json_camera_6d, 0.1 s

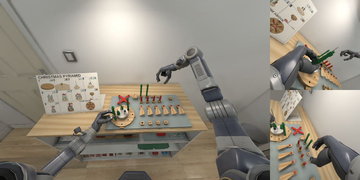R 191 -63 638, -14 83 54, -74 -45 51, 32, tips 14 24 124, 24 70 125, 7 70 125, -10 40 66, -21 39 59. L -140 159 581, 94 -23 25, 33 63 -70, 10, tips 14 -35 124, 24 -60 125, 6 -60 125, -10 -43 56, -22 -41 51. Base. Camera 612, 0 -74 -67
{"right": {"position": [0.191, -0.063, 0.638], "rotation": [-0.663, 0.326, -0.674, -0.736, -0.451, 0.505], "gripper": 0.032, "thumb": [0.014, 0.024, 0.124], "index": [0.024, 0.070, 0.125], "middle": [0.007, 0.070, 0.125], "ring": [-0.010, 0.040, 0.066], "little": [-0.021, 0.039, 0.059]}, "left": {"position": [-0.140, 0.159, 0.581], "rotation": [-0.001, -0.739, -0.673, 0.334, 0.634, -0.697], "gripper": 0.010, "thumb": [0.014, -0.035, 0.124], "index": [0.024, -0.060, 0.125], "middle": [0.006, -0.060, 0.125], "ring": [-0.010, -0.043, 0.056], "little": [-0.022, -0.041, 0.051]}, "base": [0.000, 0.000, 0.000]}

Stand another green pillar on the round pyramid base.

{"right": {"position": [0.191, -0.063, 0.638], "rotation": [-0.663, 0.326, -0.674, -0.736, -0.451, 0.505], "gripper": 0.032, "thumb": [0.015, 0.024, 0.124], "index": [0.024, 0.070, 0.125], "middle": [0.007, 0.070, 0.125], "ring": [-0.010, 0.040, 0.065], "little": [-0.021, 0.039, 0.059]}, "left": {"position": [-0.139, 0.163, 0.584], "rotation": [-0.001, -0.739, -0.674, 0.334, 0.635, -0.697], "gripper": 0.000, "thumb": [0.017, -0.055, 0.116], "index": [0.022, -0.051, 0.122], "middle": [0.005, -0.051, 0.121], "ring": [-0.011, -0.043, 0.055], "little": [-0.021, -0.041, 0.051]}, "base": [0.000, 0.000, 0.000]}
